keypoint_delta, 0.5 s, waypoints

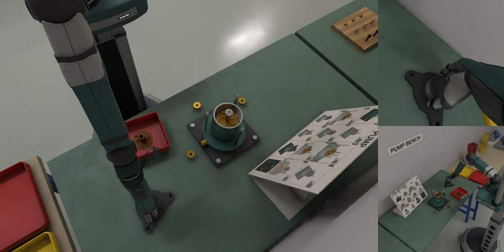R -122 806 127, 0 100 0, 34 0 -94, 57, tips 15 10 124, 24 82 125, 6 83 125. Base. Camera 837, 0 89 45, 100 0 0

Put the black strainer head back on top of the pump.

R500500500508500477492500522t502533493i499482498m500482496 B500500500
